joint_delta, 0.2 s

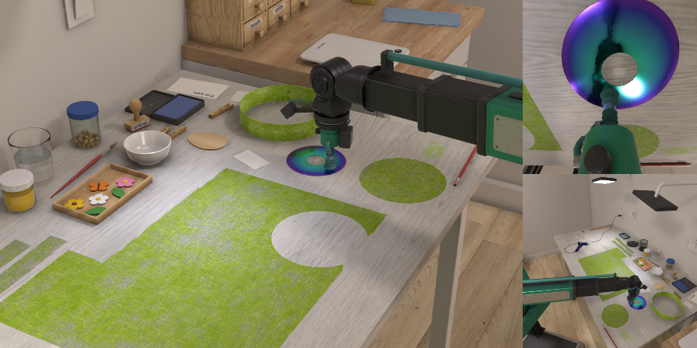R joints -30 84 100 100 0 -84 150, 633 342 760, 0 0 -100, 87 -50 0, 0. Torso joints 530. Camera -768 838 1647, 83 -21 -52, -25 -97 -1

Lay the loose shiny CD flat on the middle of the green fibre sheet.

R499507494494498527501500
